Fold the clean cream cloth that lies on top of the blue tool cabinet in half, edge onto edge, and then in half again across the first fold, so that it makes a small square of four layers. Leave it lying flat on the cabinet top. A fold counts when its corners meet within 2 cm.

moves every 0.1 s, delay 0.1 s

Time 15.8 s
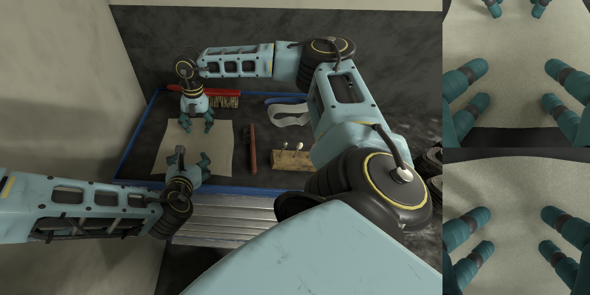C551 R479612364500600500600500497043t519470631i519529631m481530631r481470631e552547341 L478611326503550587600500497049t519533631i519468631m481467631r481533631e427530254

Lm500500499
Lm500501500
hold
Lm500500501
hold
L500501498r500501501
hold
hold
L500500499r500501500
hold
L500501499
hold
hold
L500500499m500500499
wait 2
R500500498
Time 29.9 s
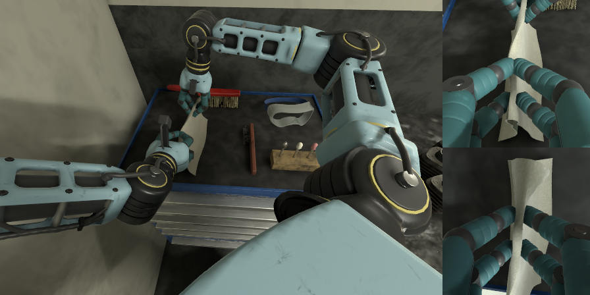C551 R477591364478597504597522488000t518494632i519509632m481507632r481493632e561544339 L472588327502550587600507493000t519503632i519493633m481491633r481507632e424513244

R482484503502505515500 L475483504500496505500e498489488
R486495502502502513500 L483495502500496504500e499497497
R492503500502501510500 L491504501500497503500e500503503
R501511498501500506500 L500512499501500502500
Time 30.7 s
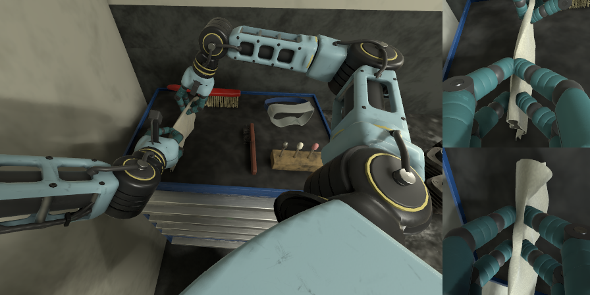C551 R475592364457590509588544484000t518494632i519509632m481507632r481492632e570547336 L467589328499550587599514493000t519503632i519493633m481491633r481507632e424511241

R533518492500500504500 L533518492500512501500
R535519492500500504500 L534520492500513501500
R535522492500500503500 L534522492501513501500
R533523492501500504500 L532523492501513501500
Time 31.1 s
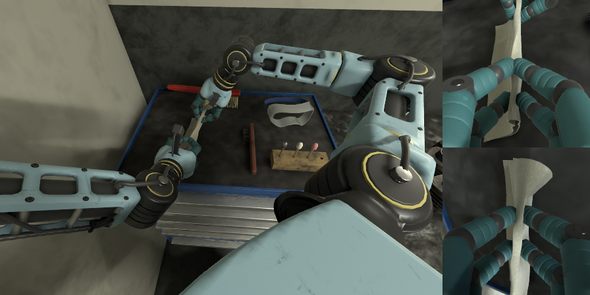C551 R486599362452587509586549484000t518494632i519509632m481507632r481492632e581551329 L479596326510550586597516479000t519503632i519493633m481491633r481507632e426515246

R531524492501499504500 L531524492501512501500
R526522493 L526523492500510501500
R521519494t500517491i500475487r500524486 L520519493500508500500t500483490m500526485r500475485
R512512496t500510494i500483491m500485491r500516491 L511512496t500491494i500518490m500518490r500484491
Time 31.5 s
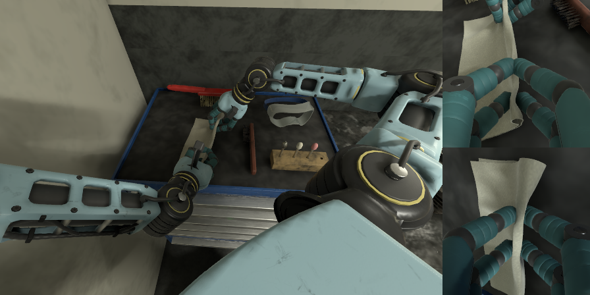C551 R495606361449585510584552485000t518494632i519509632m481507632r481492632e591553320 L488603324520549584593517467000t519503632i519493633m481491633r481507632e429522252

Rt500496498i500499497m500501497r500500497 L505505497t500506498i500500496m500501496r500501497
R501501498t500486499i500510499m500512499r500488499 L501501498500501500500t500513499i500488499m500489499r500513499
Rt500485500i500513500m500514500r500486500 Lt500515499i500486499m500487499r500515499
Rm500513501r500487501 Lt500513500m500487500
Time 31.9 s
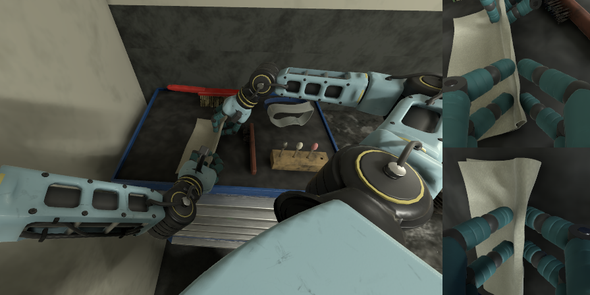C551 R498609360449585510584552485010t518486631i519513630m481512630r481488630e593554318 L492606323524550583592517463007t519511631i519488631m481487631r481512631e430525253

Ri500506500m500506500r500494500 Lm500494500r500506500
Rt500499500i500502500m500502500r500498500
hold
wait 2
R503493498500501499500t500494500i500506500m500506500r500493500 L503493498500501499500t500507500i500493500m500493500r500507500
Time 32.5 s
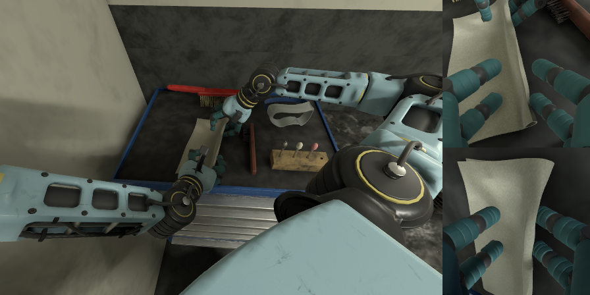C551 R498609360449585509584552485027t518478631i519521631m481521631r481479631e593554318 L492606323524550583591517463026t519521631i519479631m481479631r481521631e429525253

R505485498500501497500t500491500i500509500m500509500r500490500 L505485497500502499500t500509500i500490500m500491500r500509500
R504473498499501494500 L505473497500502498500
R501465498498501491500r500495500 L502464498499501497500t500505500i500494500m500495500r500505500e495478485
R499464498496507491500 L497457500498496495500t500514500i500485500m500485500r500515500
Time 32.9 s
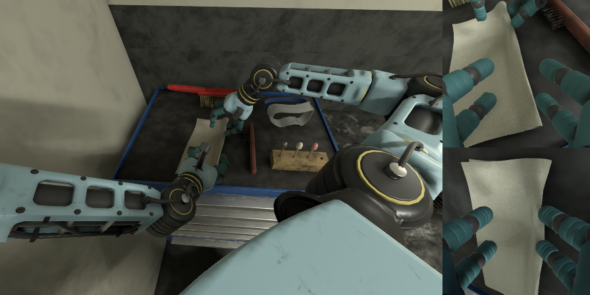C551 R500605360452587510585549484041t518471631i519528631m481528631r481471631e594553318 L493602323526550583591516462042t519529631i519472631m481472631r481528631e429522252

R497468498495515493500 L493454500496492494500i500487500e506463476
R495472498494520495500 L488454502496489494500m500489500e514458472
R493474498494522496500 L483456503496488494500e515459469
R490476497494522496500 L477459505496488494500e517462467
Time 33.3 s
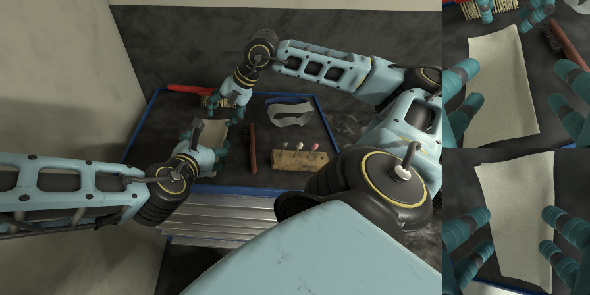C551 R499594360461591511586540469044t518470631i519530631m481530631r481470631e590552322 L491587323523551583594509468067t519542631i519459631m481459631r481541631e430509244

R485478497495522496500 L473464505496488494500e516467468
R480483497494522495500 L479475504497492495500e513478478
R478487497495521496500 Le507490490
R484492498496515497500 L497496500
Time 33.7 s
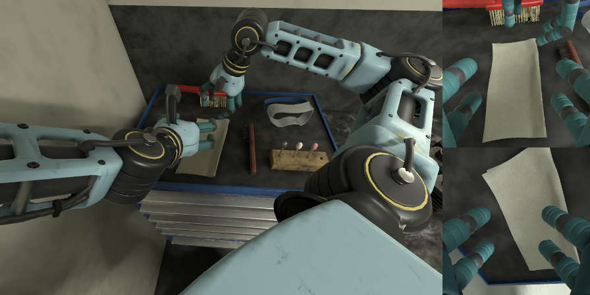C551 R495586359469594513576533445044t518470631i519530631m481530631r481470631e583550328 L482574326516554583598500481069t519543631i519458631m481457631r481543631e435498233

R492497498 L499499499500499500500
hold
hold
hold
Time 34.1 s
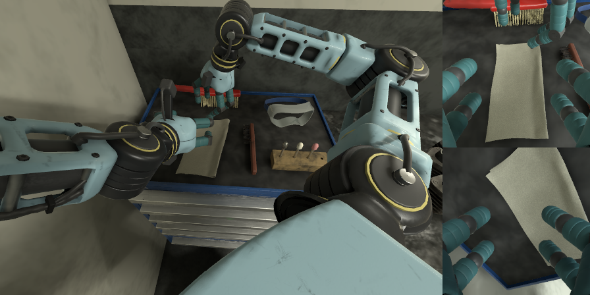C551 R491585359473595514569529434044t518470631i519530631m481530631r481470631e578548331 L482573326515554583598499482069t519543631i519457631m481457631r481543631e436497232

R497500492499507499500e497495501 L487498497500498500500
R494501486497513498500 L473495496500495500500
R492503482495518497500 L456492494500492500500
R492506481495520496500 L446490492500490501500
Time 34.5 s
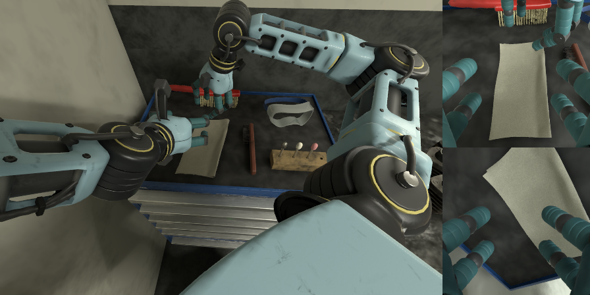C551 R490585357475596514565527429044t518470631i519530631m481530631r481470631e577547332 L478573325513554583599500485069t519543631i519457631m481457631r481543631e434496230

R493511482494520496500 L439489491500488501500e483494475
R495513485495520496500 L438489491500488501500e484494475
R496515488494520497500 L437489492500487501500e486495475
R496516490495520497500 L439489492500488501500e491495477
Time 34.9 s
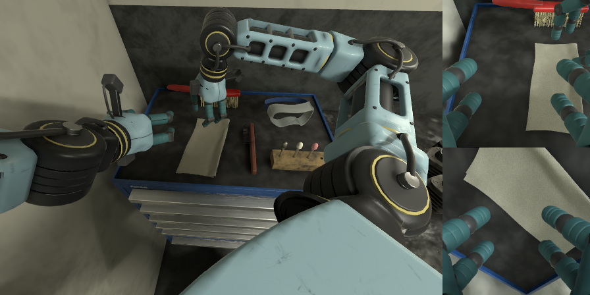C551 R488588352482597513549521415044t518470631i519530631m481530631r481470631e573546334 L461570323504554584600500495069t519543631i519457631m481457631r481543631e428494222

R497518491494519497500 L448491493500489501500
R497518493495519496500 L460492494500492500500
R498518494494520496500 L476495496500495500500
R498519495495520496500
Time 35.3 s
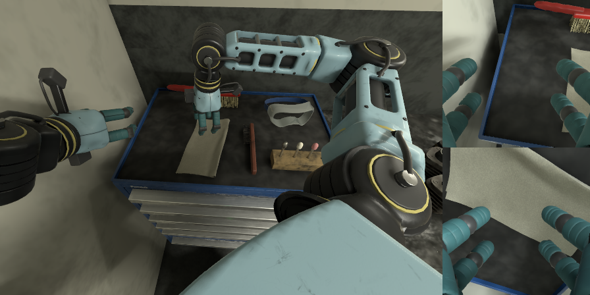C551 R487595349490599510525512404044t518470631i519530631m481530631r481470631e569546336 L439566321492554584600500510070t519543631i519457631m481457631r481543631e425493214

R499520496495520497500
R499519497495520497500
R499519498495520497500
R499519498495518497500
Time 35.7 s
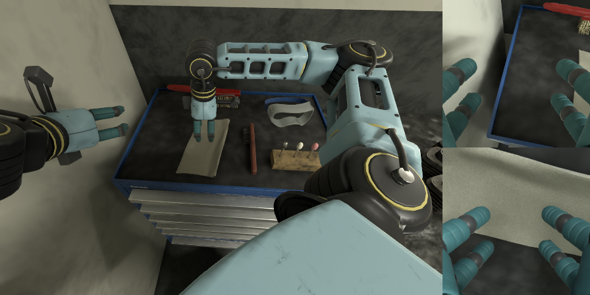C551 R487602348496600505501505400044t518470631i519530631m481530631r481470631e565548338 L436566321490554584599500512070t519543631i519457631m481457631r481543631e425492213

R500519498496513498500
R500518498
R500516499
R500513499
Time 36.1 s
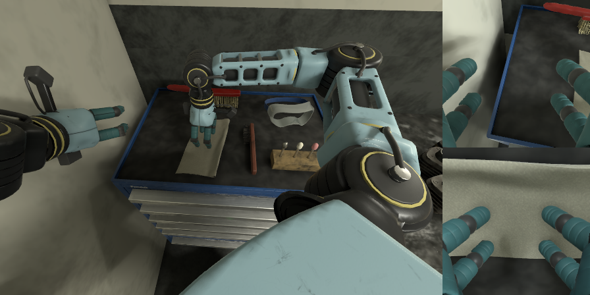C551 R487609347499600500483500401044t518470631i519530631m481530631r481470631e563549339 L436566321490554584599500512070t519543631i519457631m481457631r481543631e425492213

R500510499
R500508498
hold
hold
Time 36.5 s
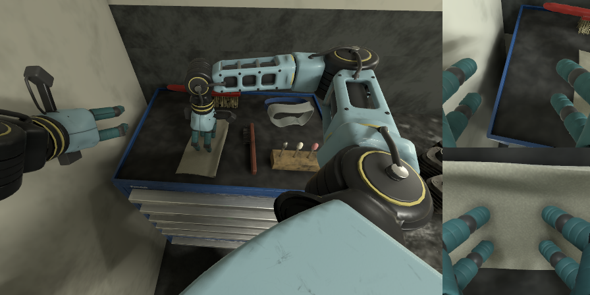C551 R487613347499600500483500401044t518470631i519530631m481530631r481470631e563551339 L436566321490554584599500512070t519543631i519457631m481457631r481543631e425492213

hold
Rt500505500i500495500m500495500r500505500
R500501499
Rt500505500m500495500r500505500
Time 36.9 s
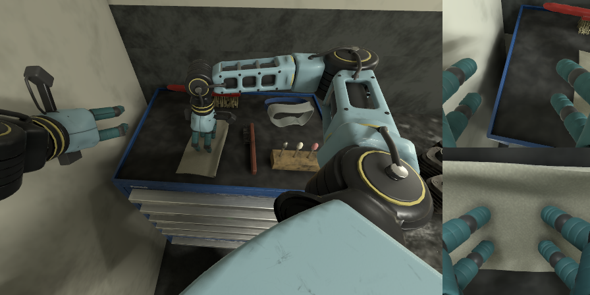C551 R487613347499600500483500401041t518471631i519528631m481528631r481471631e563551339 L436566321490554584599500512070t519543631i519457631m481457631r481543631e425492213

Rt500505500i500495500m500495500r500505500
Rt500505500i500495500m500495500r500505500
Rt500505500m500495500r500505500
Rt500505500i500495500m500495500r500505500
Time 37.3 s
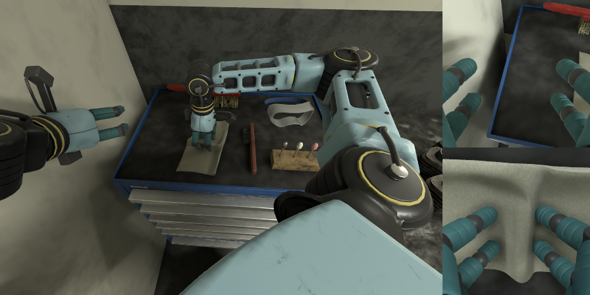C551 R487613348499600500483500401030t518477631i519523631m481523631r481476631e563551339 L436566321490554584599500512070t519543631i519457631m481457631r481543631e425492214

Rt500505500i500496500m500495500r500505500
Rt500505500i500496500m500495500r500505500
Rt500504500i500496500m500495500r500505500
Rt500504500i500496500m500495500r500505500
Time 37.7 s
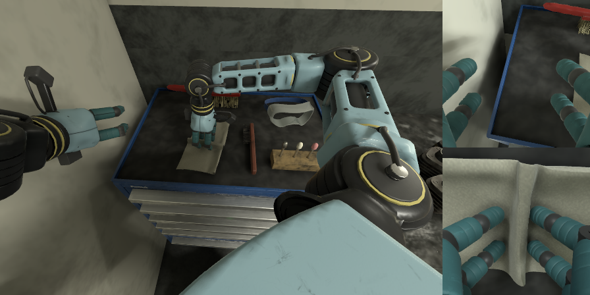C551 R487613348499600500483500401020t518483631i519519631m481518631r481482631e563551339 L436566321490554584599500512070t519543631i519457631m481457631r481543631e425492214

Rt500504500i500496500m500495500r500505500
R500502499t500504500i500496500m500495500r500505500
Rt500504500i500496500m500495500r500505500
R500501499t500504500i500496500m500495500r500505500
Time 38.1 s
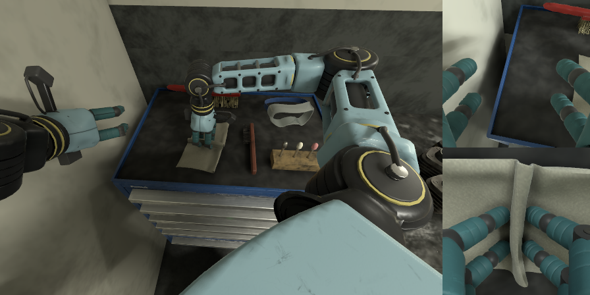C551 R487613348499600500483500401010t518488631i519514631m481512631r481487631e563551339 L436566321490554584599500512070t519543631i519457631m481457631r481543631e425492214

Rt500504500i500502500m500496500r500505500
Rt500504500m500496500r500504500
Rt500504500m500495500r500505500
Rt500504501r500505500
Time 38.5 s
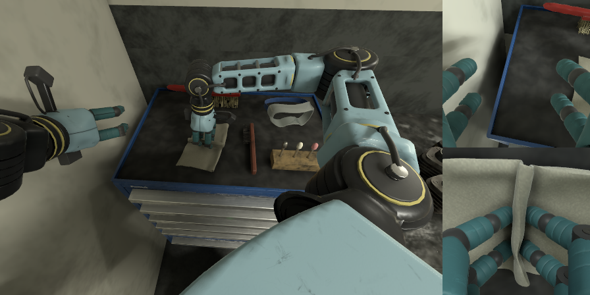C551 R487613348499600500483500401006t518492631i519514631m481509631r481491631e563551339 L436566321490554584599500512070t519543631i519457631m481457631r481543631e425492214

Rt500504501m500499500r500503500
Rt500505500r500501499
R500502498500500499500t500503498i500496499m500493497r500507497
Rt500508496i500487496m500484493r500516493
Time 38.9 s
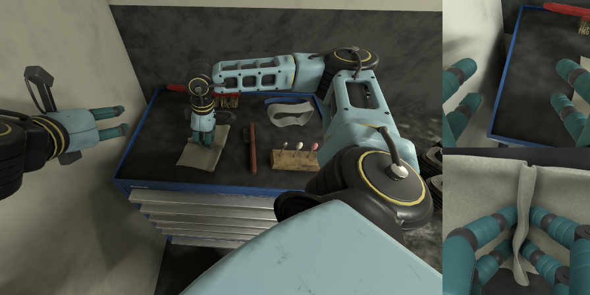C551 R487613348499600500483500401003t518497632i519516631m481509632r481491632e563551339 L436566321490554584599500512070t519543631i519457631m481457631r481543631e425492214

Rt500512493i500479491m500476488r500523488
R501501499t500513492i500478490m500474486r500526486
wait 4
R500495498
R500489498
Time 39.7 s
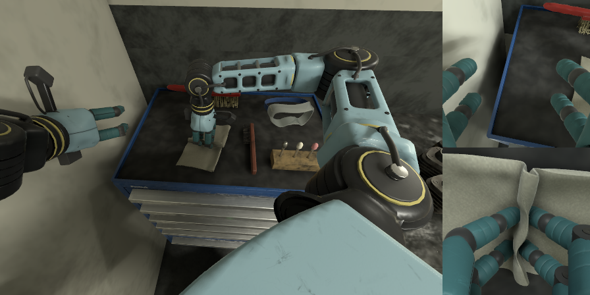C551 R487613348499600500483500401000t518497630i519514630m481508632r481492632e563551339 L436566321490554584599500512070t519543631i519457631m481457631r481543631e425492214

R500482499
R500478499
R500483498
R500491498
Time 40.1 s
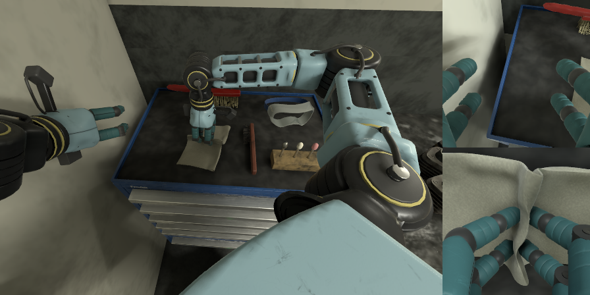C551 R487609347499600500483500401000t518497630i519514630m481508632r481492632e563550339 L436566321490554584599500512070t519543631i519457631m481457631r481543631e425492213

hold
hold
hold
hold
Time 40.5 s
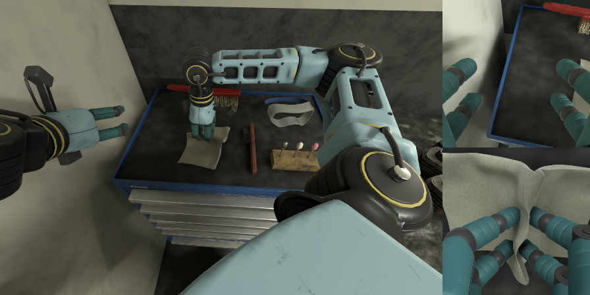C551 R487606347500600500483500401000t518497630i519514630m481508632r481492632e563549339 L436566321490554584599500512070t519543631i519457631m481457631r481543631e425492213

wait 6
R499485499505500500500
R499472500510500499500
R500462502514500498500
R501461504516500497500
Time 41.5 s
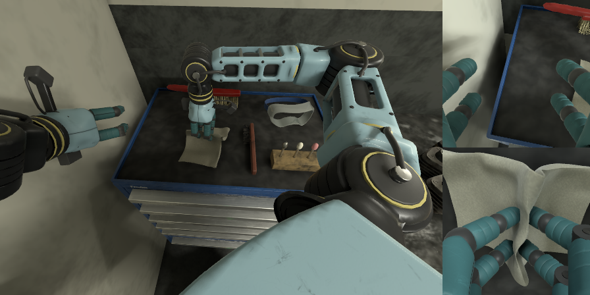C551 R487604347500600503483503401000t518497630i519514630m481508632r481492632e563548338 L436566321490554584599500512070t519543631i519457631m481457631r481543631e425492213

R502464509517500497500
R502468513518500496500
R503476515517500496500
R502484514516500497500
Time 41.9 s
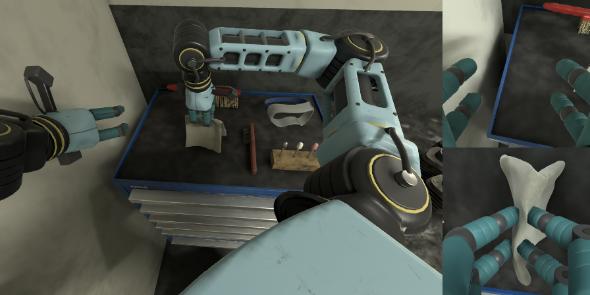C551 R487590351503597525484525404000t518497630i519514630m481508632r481492632e562544339 L436566321490554584599500512070t519543631i519457631m481457631r481543631e425492213

R502495510512500498500
R501504505509500498500
R500512497506500499500e497501501
R498516490505500499500e496499501
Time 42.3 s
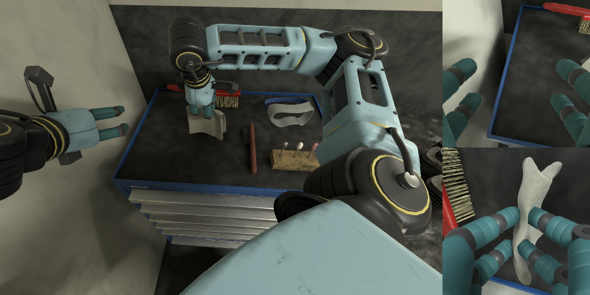C551 R488586356505592539485539409000t518497630i519513630m481508632r481492632e561543339 L436566321490554584599500512070t519543631i519457631m481457631r481543631e425492213

R497517481504500499500e492500502
R496517474504500499500
R495517469504500499500
R494518466504500500500
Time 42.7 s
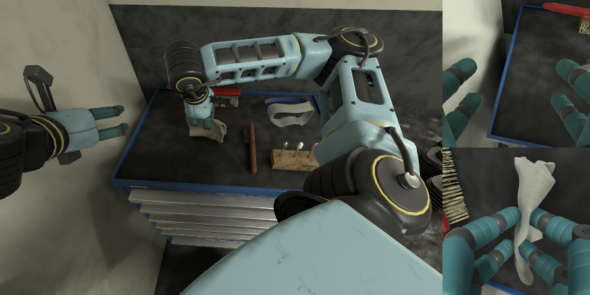C551 R487592351507589545485545412000t518497630i519513630m481508632r481492632e559543339 L436565321490554584599500512070t519543631i519457631m481457631r481543631e425492213

R494520464504500500500
R494522463503500500500
R494524465503500499500
R494524467504500499500
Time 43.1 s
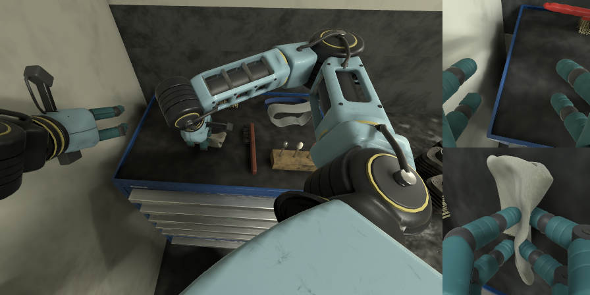C551 R485599340507587549485550414000t518497630i519513630m481508632r481492632e552545341 L436566321490554584599500512070t519543631i519457631m481457631r481543631e425492213

R495523472
R496519478t500513493m500476487
R498512486t500506496i500486494m500484491r500517491
Rt500491500i500499499m500502498r500499497
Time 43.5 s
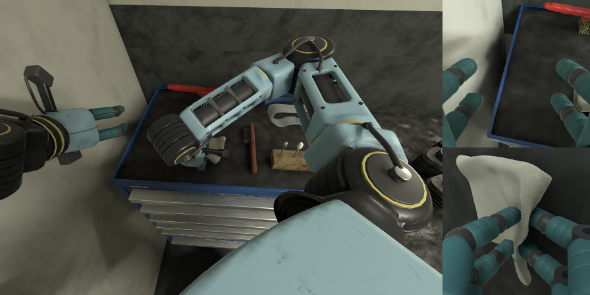C551 R484607330508585553486553416000t518497630i519513630m481508632r481492632e542548342 L436566321490554584599500512070t519543631i519457631m481457631r481543631e426492213

Rt500482501i500509501m500514500r500487499
Rt500481501i500511501m500516500r500484499
Rm500514500
Rt500495500m500507500r500493500
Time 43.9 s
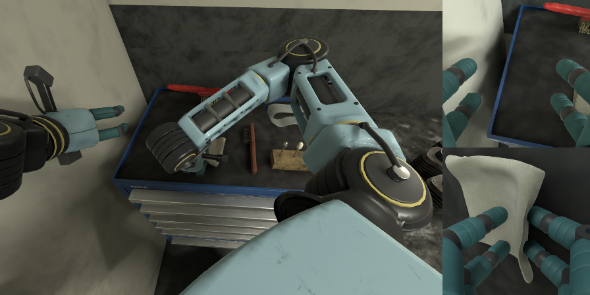C551 R483609328508585552486553416020t518482631i519518631m481517631r481483631e541549342 L436565321490554584599500512070t519543631i519457631m481457631r481543631e425492213

Rm500502500r500498500
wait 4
R501500500
hold
hold
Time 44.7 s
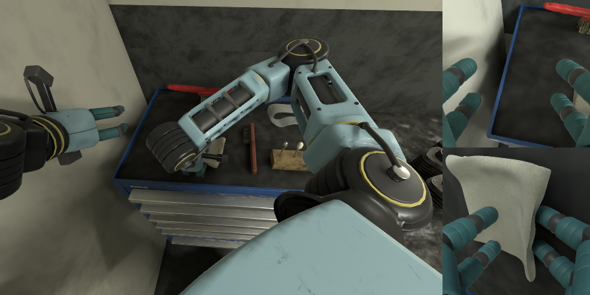C551 R483609329508585552486553416030t518477631i519523631m481523631r481477631e541549342 L436565321490554584599500512070t519543631i519457631m481457631r481543631e425492213

hold
R499493495499500500500t500494500i500506500m500506500r500494500
R499485491497500500500t500485500i500515500m500515500r500485500
R499473491493500501500r500486500
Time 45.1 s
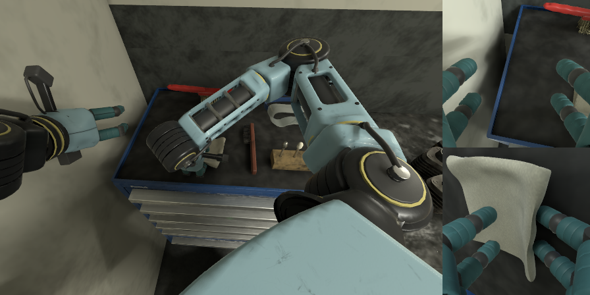C551 R483609328508585552486552416033t518476631i519524631m481524631r481476631e541548342 L436565321490554584599500512070t519543631i519457631m481457631r481543631e425492213

R500465494490500501500t500497500i500504500m500504500r500496500
R501464498489500502500t500491500i500511500m500511500r500489500e520483498
R503465502489500502500t500483500i500518500m500518500r500482500e521486497
R508464507487501503500i500517500r500483500
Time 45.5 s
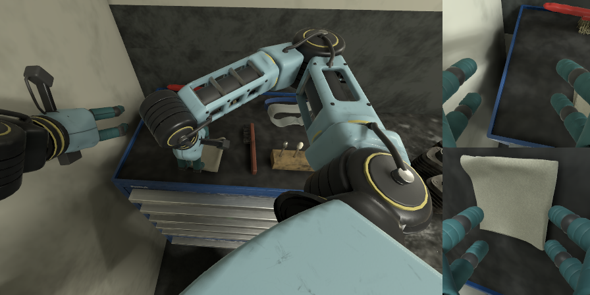C551 R483597326506591541485542410061t518461631i519539631m481539632r481461631e545544342 L436566321490554584599500512070t519543631i519457631m481457631r481543631e425492213

R514462513485501503500
R521462518483500503500
R526465522483500503500
R531470525483500503500
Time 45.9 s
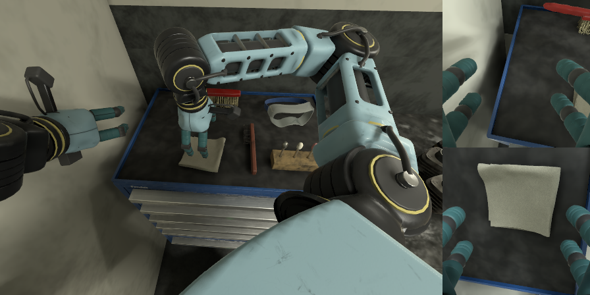C551 R488584331503597524484524404089t518447631i519552631m481553631r481448631e557542340 L436566321490554584599500512070t519543631i519457631m481457631r481543631e425493214

R532474527483500502500
R528480523486500502500
R521486518489500501500
R512493510
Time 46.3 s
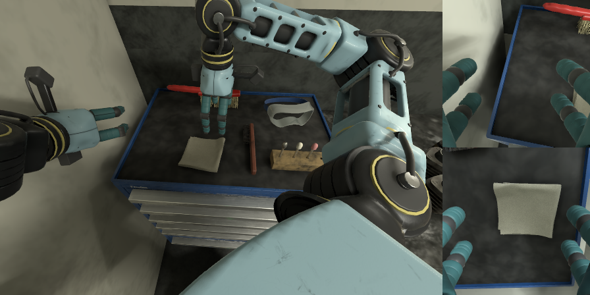C551 R498576340499600504484504401089t518447631i519553631m481553631r481447631e571544335 L436566321490554584599500512070t519543631i519457631m481457631r481543631e425493213

hold
R501499499
R500499498500500500500
hold
hold
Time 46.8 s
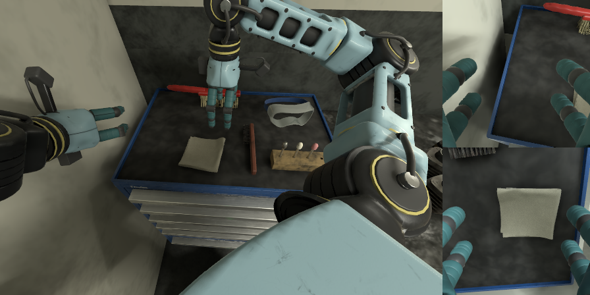C551 R501575341499600500484500401089t518447631i519553631m481553631r481447631e573545334 L436566321490554584599500512070t519543631i519457631m481457631r481543631e425493213

hold
hold
hold
hold
